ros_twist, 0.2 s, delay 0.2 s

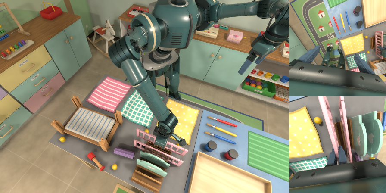R 468 -378 122, 0 -1 -100, 55 -84 1, 7. L 478 44 429, 0 0 -100, 0 -100 0, 110. Base. Camera 620 -605 846, -48 35 -81, 55 84 4

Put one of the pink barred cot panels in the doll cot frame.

right_twist: {linear: {x: -0.086, y: -0.096, z: 0.155}, angular: {x: 0.00, y: 0.00, z: 0.00}}
right_gripper: {position: 0.000}
left_twist: {linear: {x: 0.000, y: 0.000, z: 0.000}, angular: {x: 0.00, y: 0.00, z: 0.00}}
left_gripper: {position: 0.110}
cmd_vel: {linear: {x: 0.000, y: 0.000}, angular: {z: 0.00}}
